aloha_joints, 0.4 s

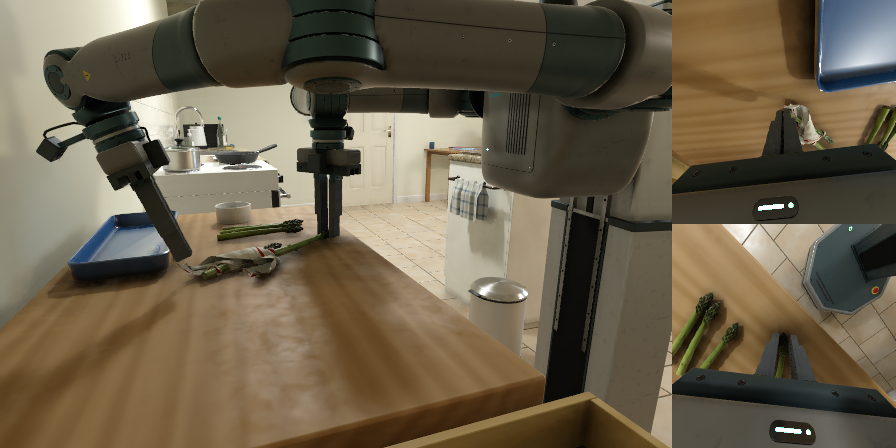R joints 92 25 -96 122 -92 86 -129, 473 -55 23, 2 -1 -100, -73 69 -2, 19. L joints 93 15 -100 48 112 -100 -136, 712 154 56, -34 -7 -94, 20 -98 0, 2. Torso joints 669. Base. Camera 539 742 235, -10 -96 -24, -99 11 -2
[1.630, 0.265, -1.742, 0.831, 1.958, -1.750, -2.370, 0.01, 1.604, 0.431, -1.671, 2.127, -1.610, 1.493, -2.256, 0.15, 0.669, 0.000, 0.000, 0.000]

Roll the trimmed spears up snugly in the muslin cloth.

[1.630, 0.265, -1.742, 0.832, 1.958, -1.750, -2.369, 0.02, 1.603, 0.451, -1.672, 2.163, -1.613, 1.494, -2.240, 0.12, 0.669, 0.000, 0.000, 0.000]
